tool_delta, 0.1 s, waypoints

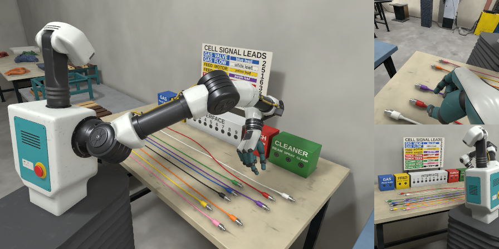R 258 493 708, 33 87 -37, -75 0 -67, 14, tips 15 26 125, 15 67 125, 6 43 74, -10 40 66, -21 39 60. Base. Camera 587, 0 42 91, 100 -1 0

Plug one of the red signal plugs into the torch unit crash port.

R502502518501500499499t500500500i499500500m500500499r500500500l501500500
